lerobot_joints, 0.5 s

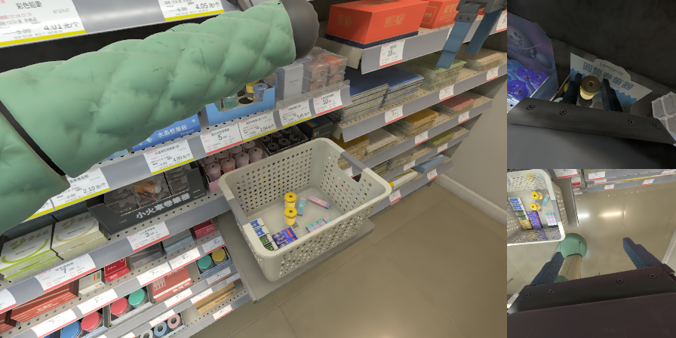R joints -4 119 26 110 -56 98 -150, 574 -492 1377, 0 0 -100, 0 -100 0, 110. L joints 111 12 -92 91 43 -88 88, 902 -145 1367, 92 14 -38, 15 -99 1, 36. Torso joints 680. Camera 417 97 1533, 61 -39 -69, -58 -81 -5
{"right_j1.pos": -4.0, "right_j2.pos": 118.7, "right_j3.pos": 26.3, "right_j4.pos": 110.2, "right_j5.pos": -55.8, "right_j6.pos": 97.8, "right_j7.pos": -149.6, "right_grip.pos": 100, "left_j1.pos": 111.3, "left_j2.pos": 11.7, "left_j3.pos": -92.3, "left_j4.pos": 90.8, "left_j5.pos": 42.7, "left_j6.pos": -88.2, "left_j7.pos": 88.1, "left_grip.pos": 32, "t1.pos": 680.4}

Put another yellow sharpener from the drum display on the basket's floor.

{"right_j1.pos": -3.9, "right_j2.pos": 118.7, "right_j3.pos": 26.3, "right_j4.pos": 110.3, "right_j5.pos": -55.8, "right_j6.pos": 97.8, "right_j7.pos": -149.5, "right_grip.pos": 100, "left_j1.pos": 112.2, "left_j2.pos": 15.5, "left_j3.pos": -90.6, "left_j4.pos": 99.5, "left_j5.pos": 45.3, "left_j6.pos": -88.9, "left_j7.pos": 88.2, "left_grip.pos": 31, "t1.pos": 680.9}
